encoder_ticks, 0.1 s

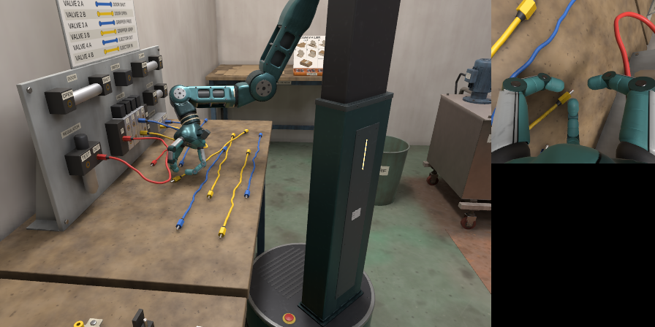R joints -62 20 72 35 -109 0, 164 452 841, -29 59 -75, 61 72 33, 38, tips 0 -24 137, 28 16 136, -21 12 136. Torso joints 735. Base. Camera -690 864 1290, 71 -56 -42, -62 -78 -2
1343,2278,2869,2446,806,2050,38,0,-24,137,28,16,136,-21,12,136,735,0,0,2048

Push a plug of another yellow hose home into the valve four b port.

1343,2279,2867,2447,806,2050,33,0,-24,137,22,12,137,-21,12,136,735,0,0,2048
